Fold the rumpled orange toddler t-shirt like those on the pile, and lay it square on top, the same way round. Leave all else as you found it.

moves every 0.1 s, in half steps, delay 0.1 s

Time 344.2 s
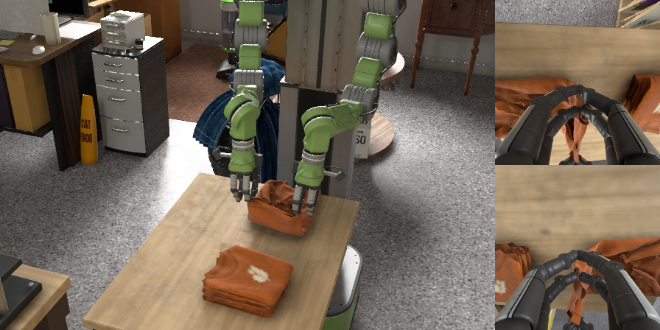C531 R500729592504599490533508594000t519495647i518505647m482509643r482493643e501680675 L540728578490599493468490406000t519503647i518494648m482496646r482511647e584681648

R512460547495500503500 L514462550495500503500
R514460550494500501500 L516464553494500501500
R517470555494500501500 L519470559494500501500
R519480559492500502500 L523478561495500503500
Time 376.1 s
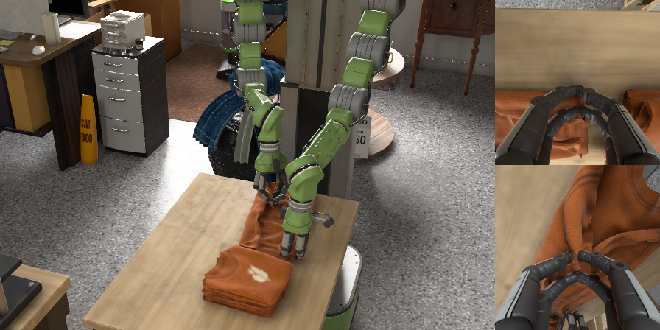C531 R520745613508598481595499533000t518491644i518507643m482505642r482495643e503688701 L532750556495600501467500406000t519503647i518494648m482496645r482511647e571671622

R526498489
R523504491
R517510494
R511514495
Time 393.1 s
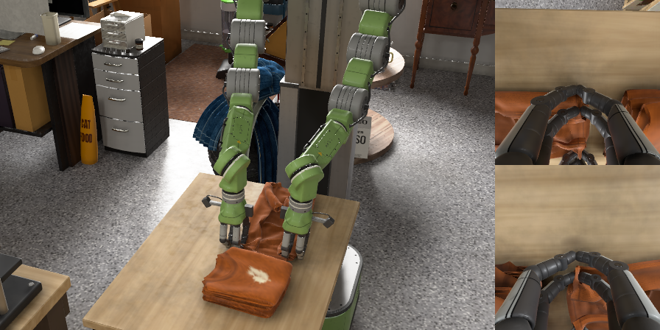C531 R493754570504600500533499595000t518492644i518504642m482507643r482491643e498666643 L532750556495600501467500406000t519503647i518494648m482496645r482511647e571671623

R502506511t500508496i500486493m500485495r500517493
R502506511t500518490i500473484m500473486r500530484
R502504511t500520489i500471481m500470483r500531481
Rt500520489m500471483r500532481
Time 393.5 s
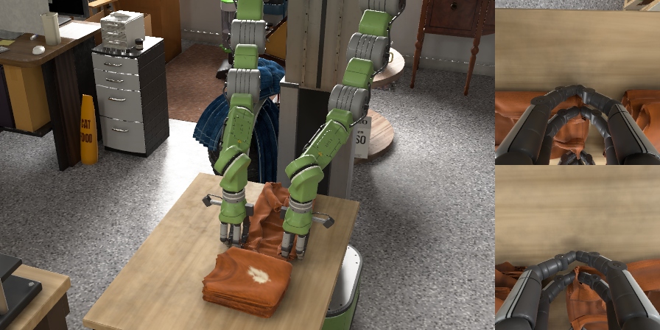C531 R493754570503600500533499595000t518493644i518503643m482506643r482491644e498667645 L532750556495600501467500406000t519503647i518494648m482496645r482511647e571671623

Rt500496503i500505504m500508504r500495503
Rt500499503i500502504m500508504
Rt500500502
Rt500502501i500497501
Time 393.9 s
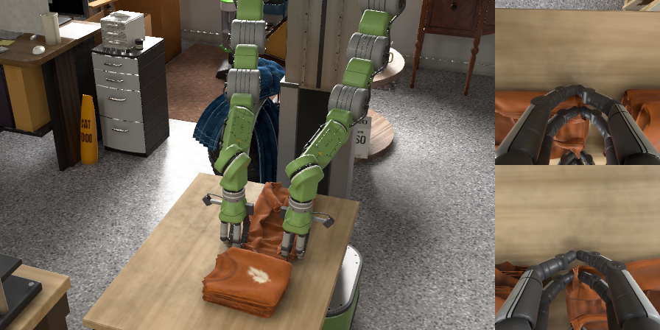C531 R493753571503600500533499595000t518492646i518505646m482508644r482488646e498668645 L532750557495600501467500406000t519503647i518494648m482496645r482511647e571671623

Rt500504500i500496500
Ri500495500
Rt500505500
Rt500506500
Rt500507499
R502502511501500497500t500513494i500482491m500486495r500516494 L500492504
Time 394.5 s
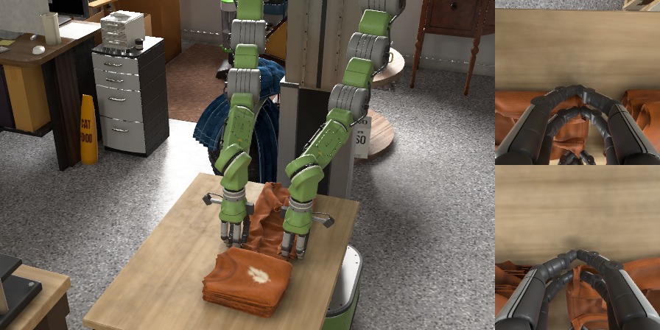C531 R493753570503600500533499595000t518494648i518505648m482511646r482486647e498667645 L532750557495600501467500406000t519503647i518494648m482496645r482511647e571671623

R502492515500500496500t500522486i500468480m500472485r500530484 L502482508
R503476517498500497500t500529480i500459470m500465478r500536477 L505472511498500501500
R505462516496500498500t500528481 L507466515497500502500
R506458522497500499500t500527482m500468479r500534478 L508464521
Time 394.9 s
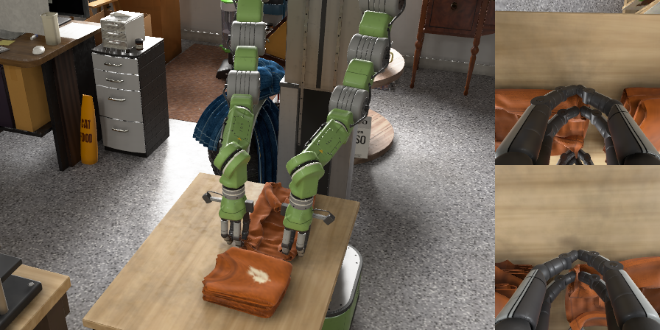C531 R494751572504600499533499595000t518496647i518505648m482507644r482492645e498670649 L533747557495600501467499406000t519503647i518494648m482496645r482511647e572672625

R508458525498500501500 L508464525498500501500
R508460525497500502500 L508468528498500501500
R506466525 L510474529496500500500
R505470523498500501500 L508478525
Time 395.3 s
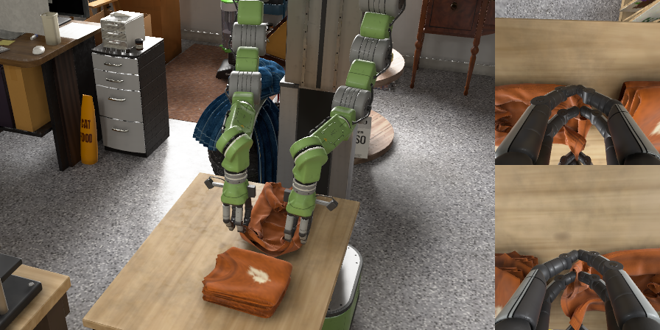C531 R495742576504600496533502594000t518496647i518505648m482506644r482492645e499674656 L534740562494600498467496406000t519503647i518494648m482496645r482511647e575676631

R506474522497500499500 L507482524498500501500
R505482516 L505488516
hold
hold
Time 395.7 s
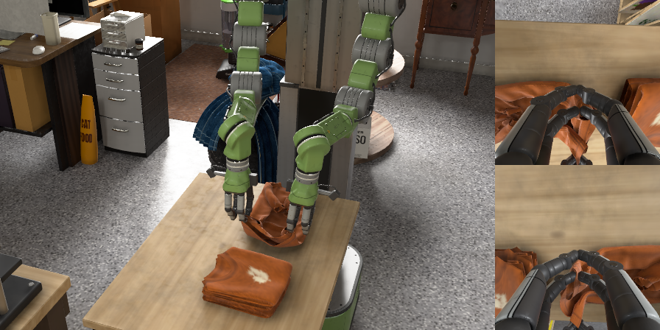C531 R496737580504600494533504594000t518496647i518505648m482506644r482492645e500676662 L536736566493600496467494406000t519503647i518494648m482496645r482511647e578678637

hold
hold
hold
R502498503
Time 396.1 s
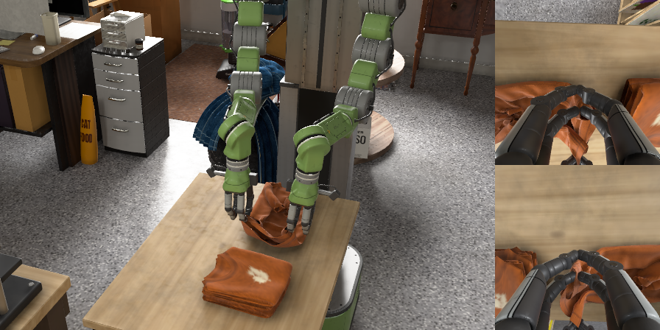C531 R496737580504600495533504594000t518496647i518505648m482506644r482492645e500676661 L536736566493600497467495406000t519503647i518494648m482496645r482511647e578678636

hold
hold
hold
hold
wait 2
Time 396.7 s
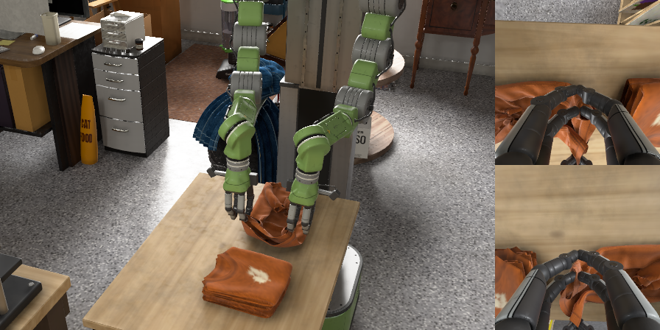C531 R496737580504600495533504594000t518496647i518505648m482506644r482492645e500676661 L536736566493600497467495406000t519503647i518494648m482496645r482511647e578678636

hold
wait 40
R503488510497500499500 L503488510499500503500
R506476517 L508478516498500504500
R508470525497500499500 L510472524498500504500
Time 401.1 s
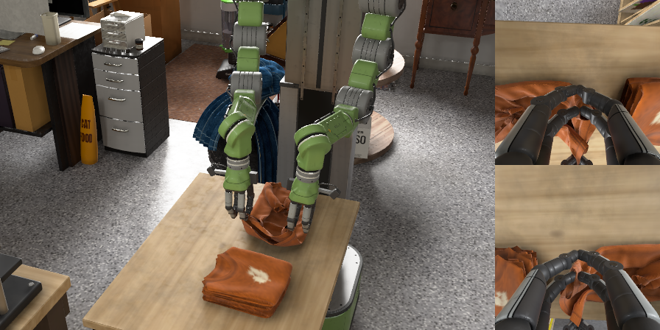C531 R496737581504600494533504594000t518496647i518505648m482506644r482492645e500676662 L536736567493600497467494406000t519503647i518494648m482496645r482511647e578678637

R511468526496500500500 L510470529497500502500
R512466530496500500500 L511468533497500502500
R510466531496500500500 L512466535496500500500
R509464534497500502500 L513464537496500500500
